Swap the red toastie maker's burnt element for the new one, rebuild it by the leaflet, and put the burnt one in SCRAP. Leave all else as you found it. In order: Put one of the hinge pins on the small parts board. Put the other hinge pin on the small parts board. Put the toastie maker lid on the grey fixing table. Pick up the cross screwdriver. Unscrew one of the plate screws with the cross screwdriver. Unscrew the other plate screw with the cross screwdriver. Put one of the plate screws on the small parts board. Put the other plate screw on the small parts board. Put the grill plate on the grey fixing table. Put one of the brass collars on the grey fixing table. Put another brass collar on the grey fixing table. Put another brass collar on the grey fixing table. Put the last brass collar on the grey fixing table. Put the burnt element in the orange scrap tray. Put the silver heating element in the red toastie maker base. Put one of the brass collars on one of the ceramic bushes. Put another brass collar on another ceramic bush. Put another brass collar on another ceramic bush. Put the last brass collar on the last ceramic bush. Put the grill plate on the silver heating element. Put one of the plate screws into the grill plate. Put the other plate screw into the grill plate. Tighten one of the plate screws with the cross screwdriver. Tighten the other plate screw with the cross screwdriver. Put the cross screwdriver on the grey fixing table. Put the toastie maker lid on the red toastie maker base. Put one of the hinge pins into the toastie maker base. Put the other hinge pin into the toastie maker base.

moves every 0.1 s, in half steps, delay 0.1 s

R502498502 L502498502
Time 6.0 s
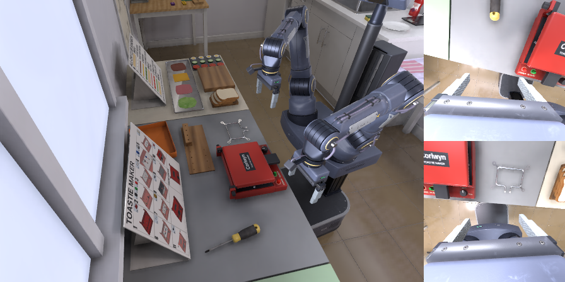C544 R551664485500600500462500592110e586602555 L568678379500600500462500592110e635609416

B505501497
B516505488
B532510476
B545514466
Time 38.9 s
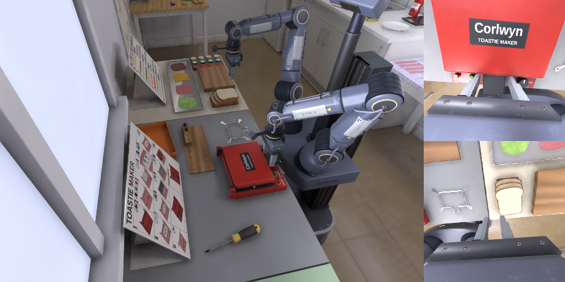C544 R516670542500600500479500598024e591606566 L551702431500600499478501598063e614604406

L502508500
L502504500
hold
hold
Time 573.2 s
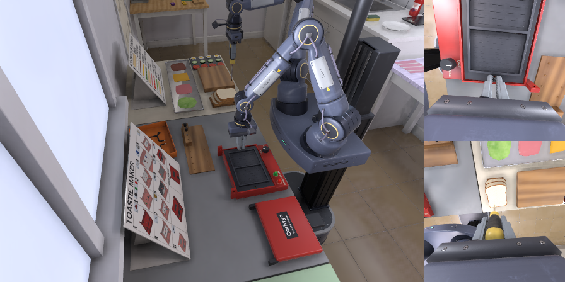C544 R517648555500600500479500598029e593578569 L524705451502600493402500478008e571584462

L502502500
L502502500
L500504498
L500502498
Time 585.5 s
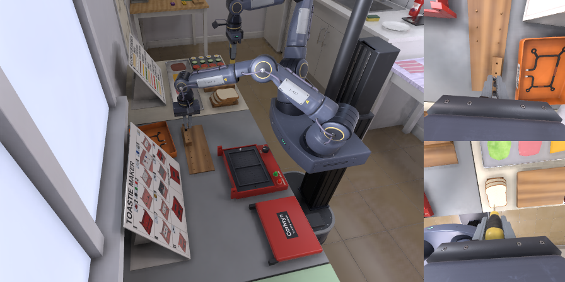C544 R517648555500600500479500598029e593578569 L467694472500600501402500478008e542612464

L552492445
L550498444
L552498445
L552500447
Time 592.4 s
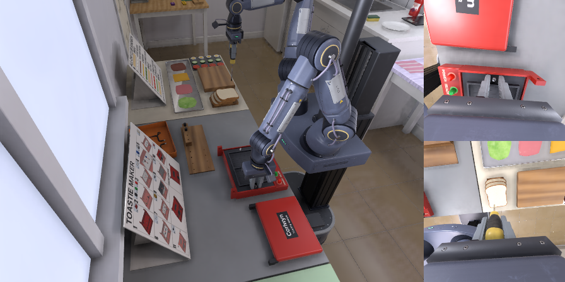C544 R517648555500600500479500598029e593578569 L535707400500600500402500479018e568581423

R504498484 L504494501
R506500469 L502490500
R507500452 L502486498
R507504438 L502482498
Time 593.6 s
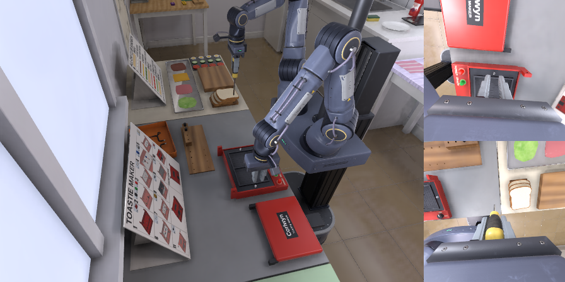C544 R519650521500600500479500598029e583575561 L536692396499600506402500479018e581575420

R508504430 L510468455522500505500
R508504430 L511470453522500505500
R505502432 L511472453522500505500
R505502432 L510472455522500505500
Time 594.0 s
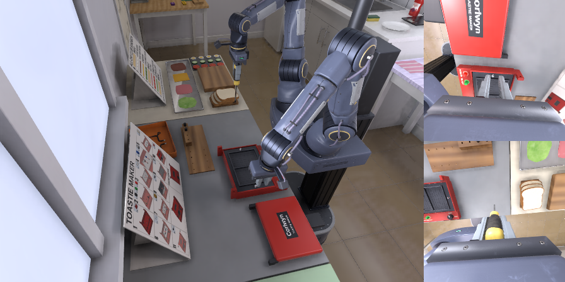C544 R520651506500600500479500598029e578573555 L537686386495598521402500479018e585576411

R507504432 L510472455522500505500
R507504432 L509474453522500505500
R508504430 L509476451522500503500
R508502430 L509478453522500503500
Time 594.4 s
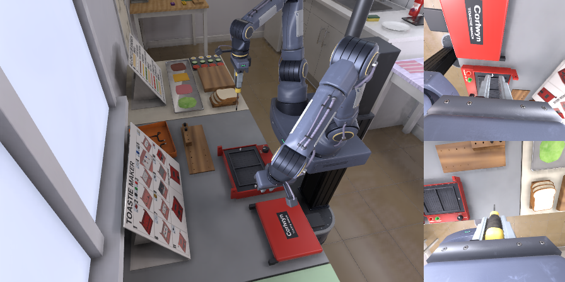C544 R521652492500600500479500598029e573572546 L539681377492593536402500479018e583579404

R506502430 L509478451522500505500
R505502432e483498447 L509482449520500505500
R505502432e486500443 L511484449520500505500
R506500430 L511486451522500505500
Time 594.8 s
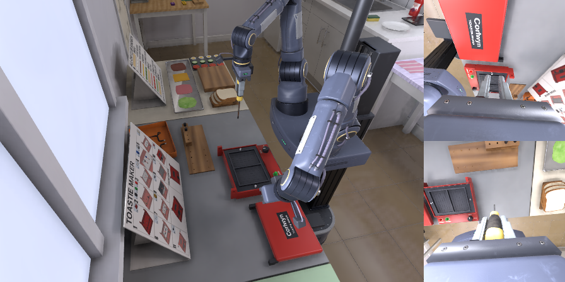C544 R521653477500600500479500598029e569571536 L541677366490587549402500479018e578584396

R506500430 L513488453522500505500
R505502432 L510490459518500504500
R505506434 L509492463516500504500
R507508438498498500500 L509492467514500504500
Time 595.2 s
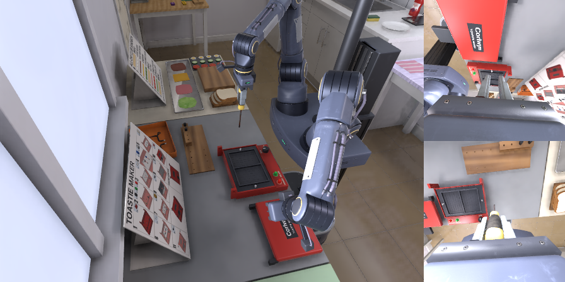C544 R522654463500600500479500598029e565573525 L542675357487579560402500479018e574592387

R507512438 L508492469514500502500
R505526448 L506490475512500502500
R506542460 L505490478510500501500
R505552478 L504492486506500503500
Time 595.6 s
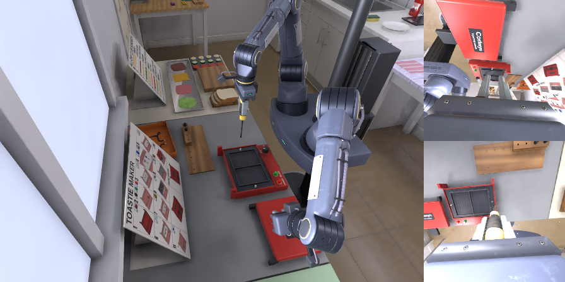C544 R523659451500600500478500598029e562575515 L544673351486573567402501479018e573599380

R505552495 L503494490504500503500
R504538503 L503496494504500501500
R502522502
R502508502 L502498500
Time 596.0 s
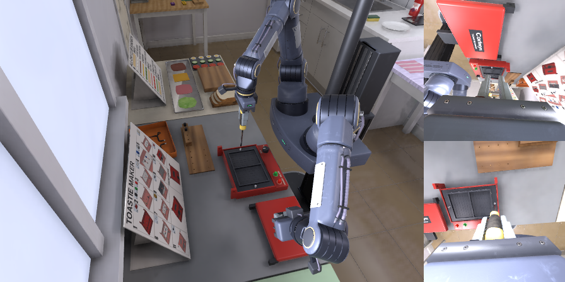C544 R524668450500600500478500598029e561576512 L544673349486571569402501479018e573601378

hold
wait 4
R501498504 L501498504
R501498506
hold
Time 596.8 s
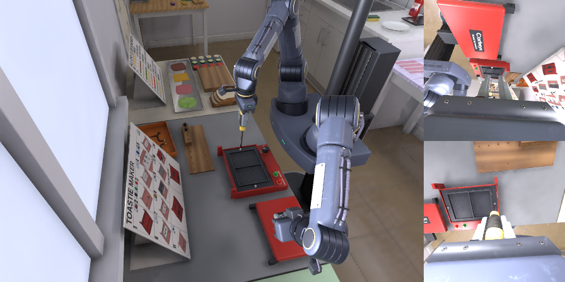C544 R524668450500600500478500598029e561576512 L544673349485571569402500479018e573601378

hold
hold
R500500502
R500504502
R499504504
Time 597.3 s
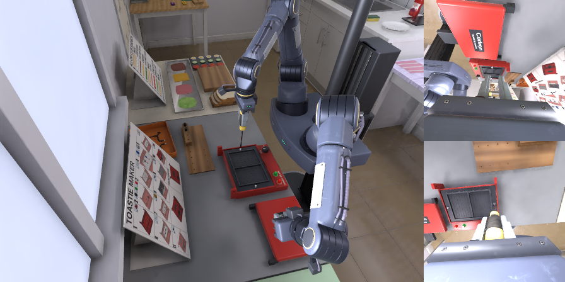C544 R523668451500600500478500598029e560576512 L544673349485571569402500479018e573601378

R501504504
hold
R502500502
hold
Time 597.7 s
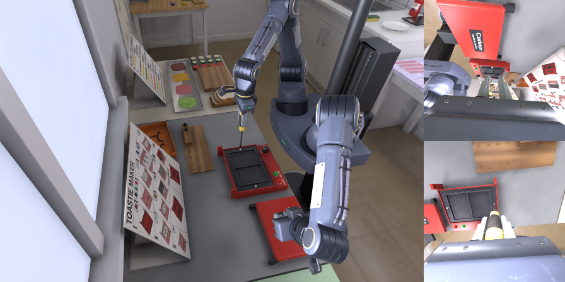C544 R523669451500600500478500598029e560576512 L544673349485571569402500479018e573601378

hold
R502500502
hold
R502502502
R502502502
R502502502
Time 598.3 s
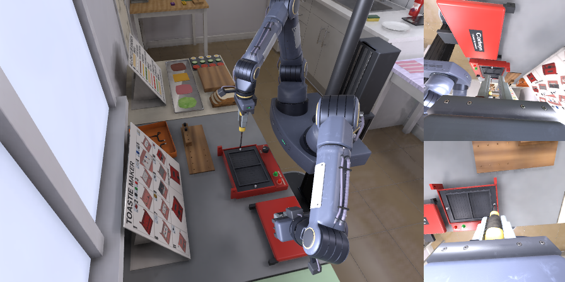C544 R523670451500600500478500598029e560577511 L544673349485571569402500479018e573601378

R502502502
R502502502
R502502502
R501502504
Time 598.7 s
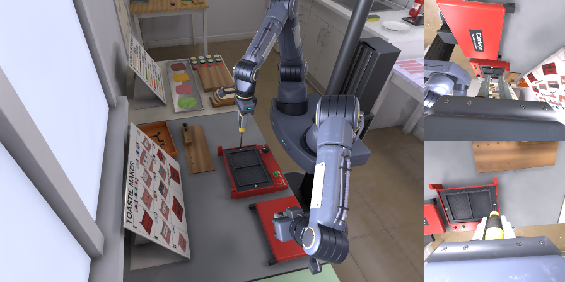C544 R523671451500600500478500598029e560577511 L544673349485571569402500479018e573601378

R501502504
R502502502
hold
R502498502
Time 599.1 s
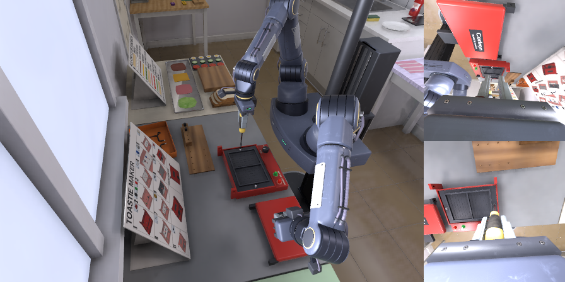C544 R523671451500600499478501598029e560577511 L544673349485571569402500479018e573601378

hold
hold
L503496505
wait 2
R502496502
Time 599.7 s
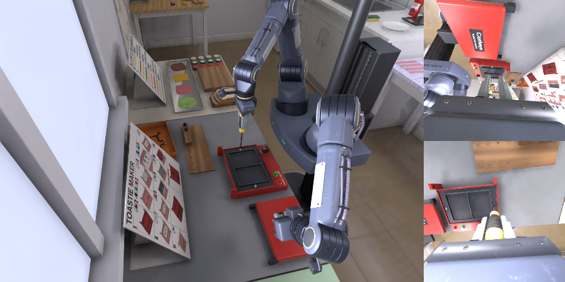C544 R523671451500600499478501598029e560577511 L544673349485571569402500479018e573601378

R504494503500500502500
R504492503
R504494503500500502500 L502498502
hold
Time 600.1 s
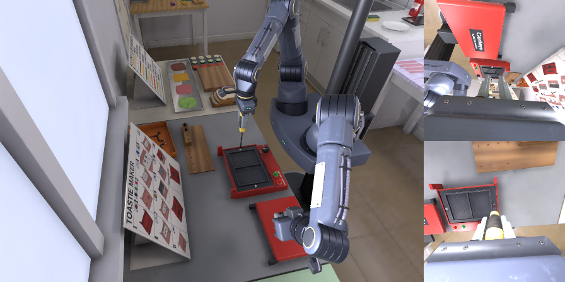C544 R524670451499600499478500598029e561576511 L544673349485571569402500479018e573601378

R502498500
hold
hold
hold
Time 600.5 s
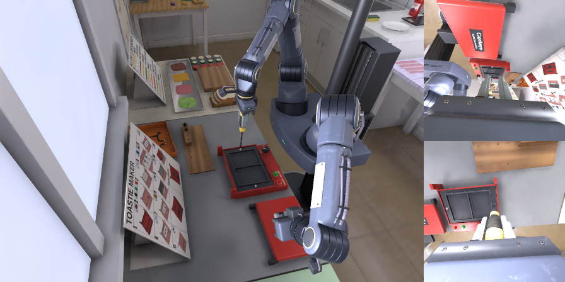C544 R524670451499600500478500598029e561576511 L544673349485571569402500479018e573601378

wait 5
R502502502
R502504502
R504504503
R502504502
R502504502
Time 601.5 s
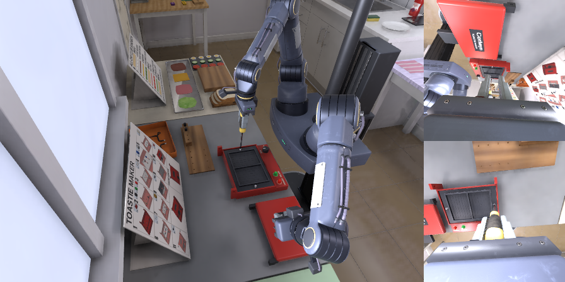C544 R524671451499600500478500598029e561576511 L544673349485571569402500479018e573601378

R502504502
hold
R502498502
hold
hold
hold
L502498502
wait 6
R502500502
R502502502
R502504502
R502504502500504500500
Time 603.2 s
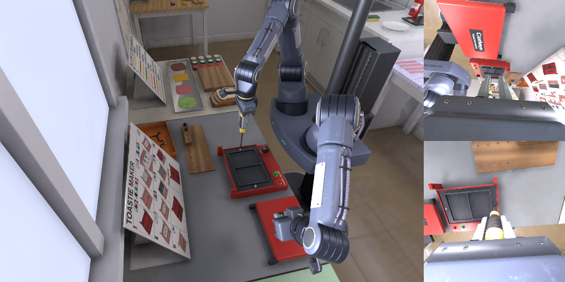C544 R524671451499600500478500598029e561576511 L544673349485571569402500479018e573601378

R502504502500510500500
R502504502500514500500
R502502502500518500500
R501502504498518500500
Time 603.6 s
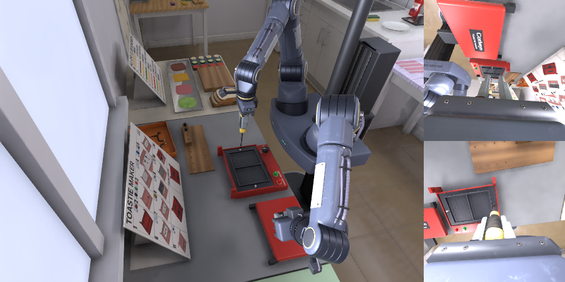C544 R524671450499600500487499599029e561577510 L544673349485571569402500479018e573601378

R501502504498518500500
R502502502500518500500
R502502502500518500500
R502502502500518500500
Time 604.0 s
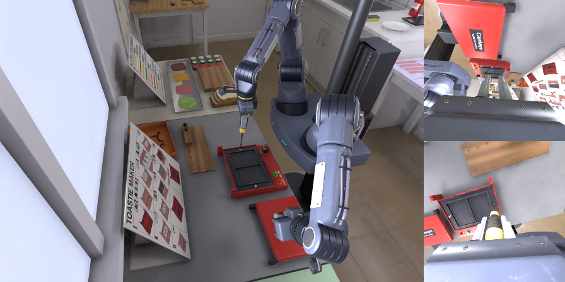C544 R524671450499600501499499600029e562576509 L544673349485571569402500479018e573601378

R501502504498518500500
R502502502500518500500
R502502502500518500500
R502502502500516500500
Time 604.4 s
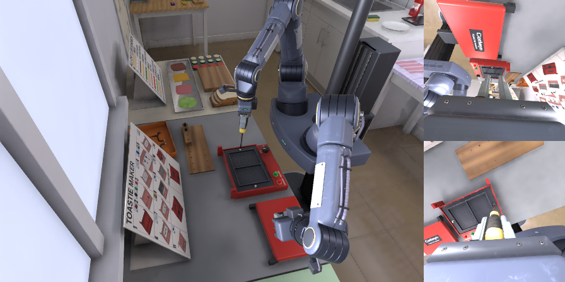C544 R524671450499600501512499599029e563576508 L544673349485571569402500479018e573601378

R501502504498516500500
R503502505498518502500
R504502503500518502500
R502502502500518500500
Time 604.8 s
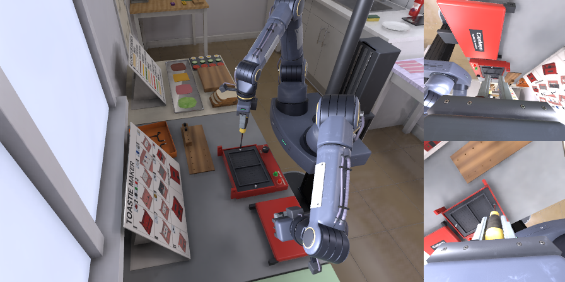C544 R524671450498600501524500597029e564576508 L544673349485571569402500479018e573601378

R502502502500518500500
R501502504498518500500
R501502504498516500500
R502502502500518500500
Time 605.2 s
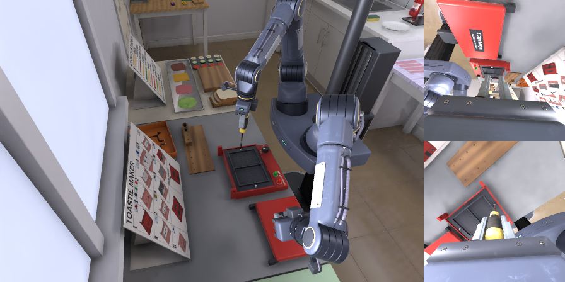C544 R524671451499600500535500594029e565576507 L544673349485571569402500479018e573601378

R502502502500518500500
R502502502500518500500
R501502504498518500500
R500504502500516500500
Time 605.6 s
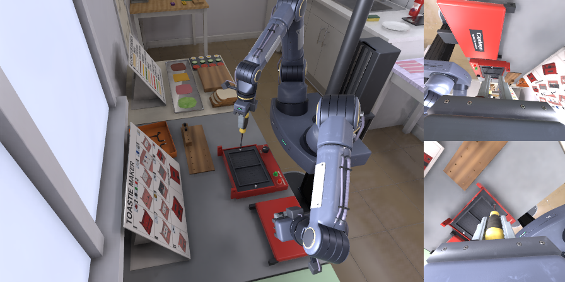C544 R524671450499600501547500588029e566576506 L544673349485571569402500479018e573601378

R500502502500516500500
R500502502500518500500
R503502506498518502500
R503502506498518502500
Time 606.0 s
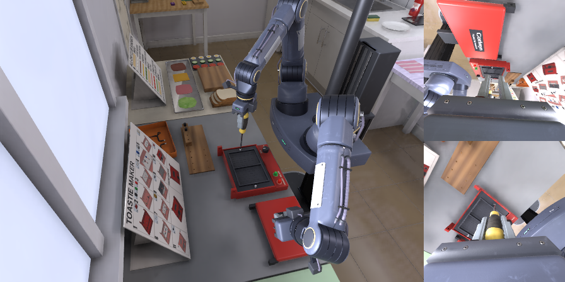C544 R523671450499600501557500582029e566576506 L544673349485571569402500479018e573601378

R504502503500518502500
R502502500502518500500
R502502502500516500500
R502502502500516500500
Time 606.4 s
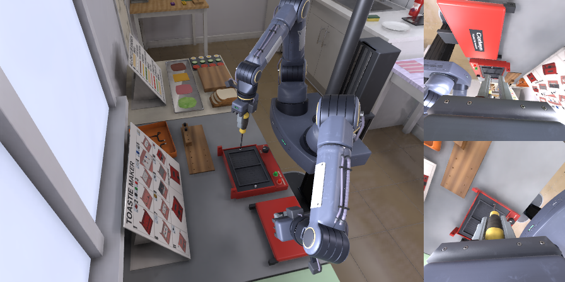C544 R524671450499600501567500575029e568576505 L544673349485571569402500479018e573601378

R500502502500518500500
R502502502500518500500
R499502506498518500500
R499502506498516500500
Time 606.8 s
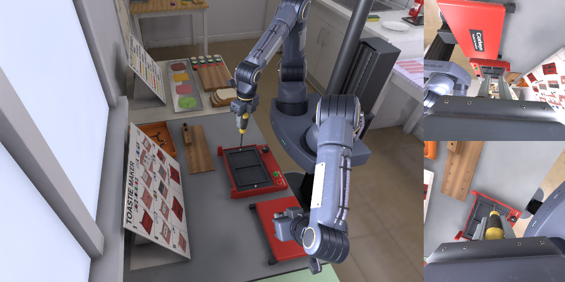C544 R523671450499600501575500566029e568576504 L544673349485571569402500479018e573601378

R500502502500516500500
R504502503500518502500
R504502503500518502500
R504502503500518502500
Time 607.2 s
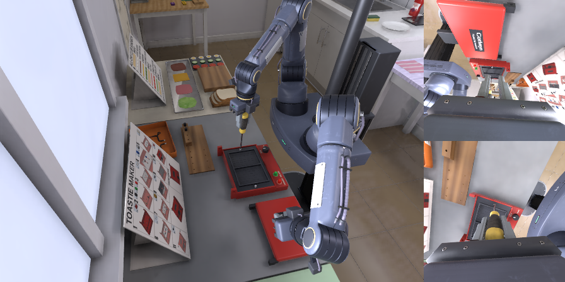C544 R524671451499600501583500556029e569576503 L544673349485571569402500479018e573601378

R502502502500518500500
R500502502500518500500
R500502502500518500500
R500502502500516500500
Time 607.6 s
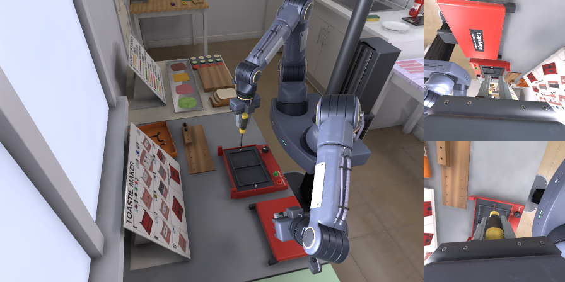C544 R523671450499600502589500546029e570577502 L544673349485571569402500479018e573601378

R504502503500516502500
R504502503500518502500
R500502502500518500500
R501502506498518500500
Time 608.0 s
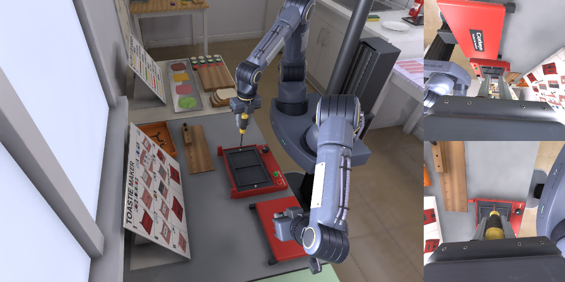C544 R523671450499600502594500535029e571577501 L544673349485571569402500479018e573601378

R499502506498516500500
R499502504500516500500
R499502504500518500500
R503502505500518502500
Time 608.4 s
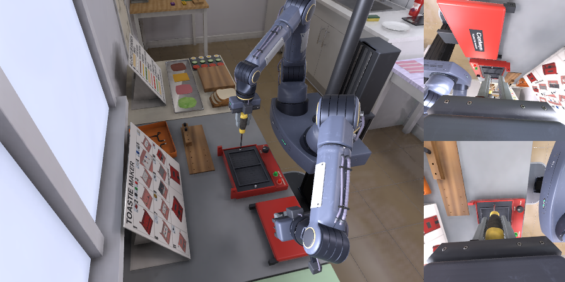C544 R523671451500600502597499523029e572577501 L544673349485571569402500479018e573601378

R503502505500518502500
R500502500502516500500
R500502500502518500500
R499502504500518500500
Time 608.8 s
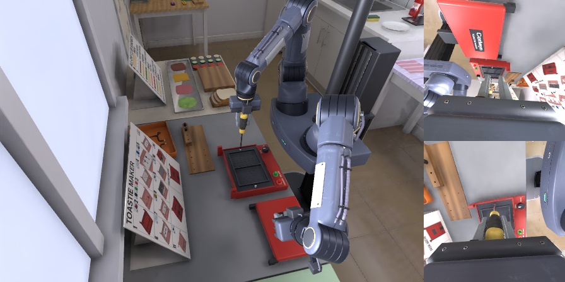C544 R523671450500600502599500511029e573577499 L544673349485571569402500479018e573601378

R503502505500518502500
R503502505500516502500
R503502505500516502500
R499502504500518500500
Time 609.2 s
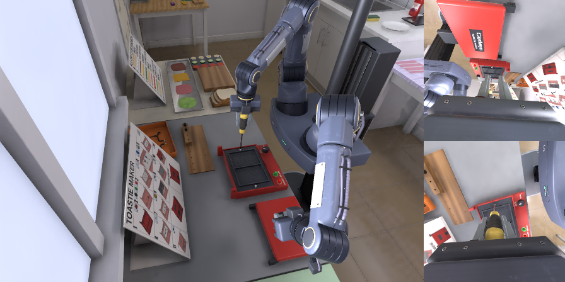C544 R523671451499600502600501499029e574577499 L544673349485571569402500479018e573601378

R501502504500518500500
R501502504500518500500
R499502504500518500500
R502498502500494500500
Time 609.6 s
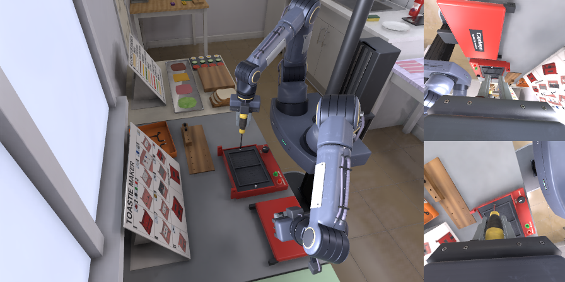C544 R523671451500600502599500487029e575577498 L544673349485571569402500479018e573601378

hold
hold
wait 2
R502500502
R502502502
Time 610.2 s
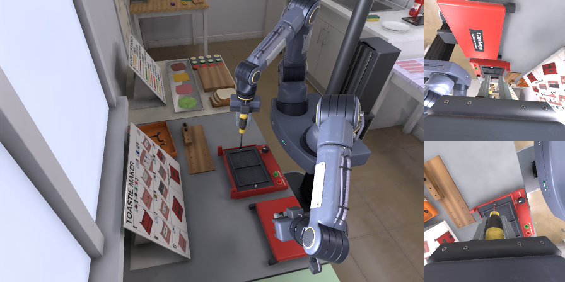C544 R523671451500600502600501492029e575577499 L544673349485571569402500479018e573601378

R502504502
hold
hold
hold
hold
R502502502
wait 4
R502504502
R502506502
hold
hold
R502506502500506500500
R502506502500520500500
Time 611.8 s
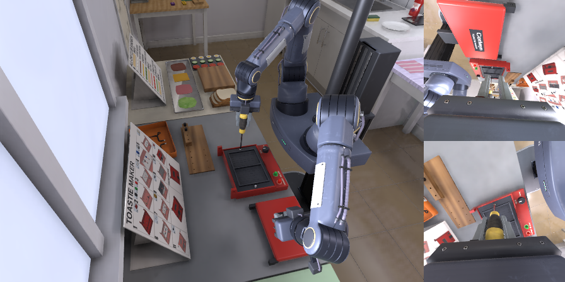C544 R523671451500600502600500491029e575577498 L544673349485571569402500479018e573601378

R502506502500530500500
R502506502500534500500
R501506504500536500500
R501506504500536500500
